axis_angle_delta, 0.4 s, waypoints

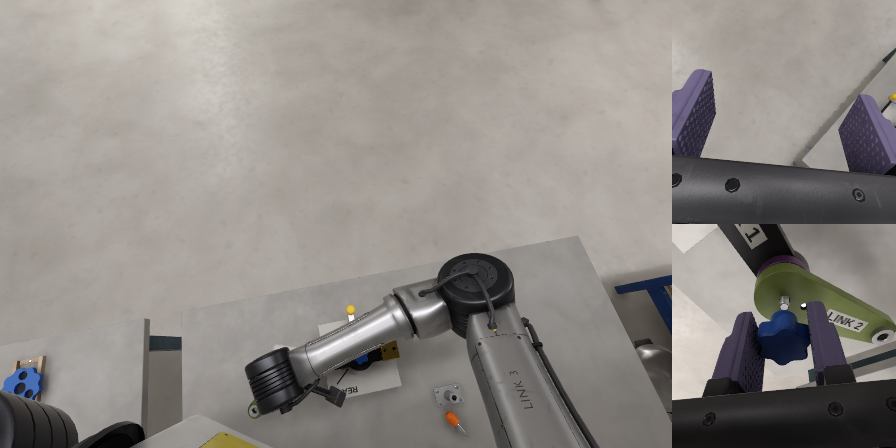R 134 89 203, 0 0 -100, -98 -19 0, 34. L 283 450 788, 76 -19 -62, -40 -89 -21, 94. Base. Head 20 69. Camera 213 19 899, 34 12 -93, 34 -94 0

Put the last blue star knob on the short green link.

right position: 0.0 0.1 -0.2; rotation: 0.75 -0.28 -0.60 0.2; gripper: 2.4
left position: 0.0 0.0 0.0
base: 0.0 0.0 0.0
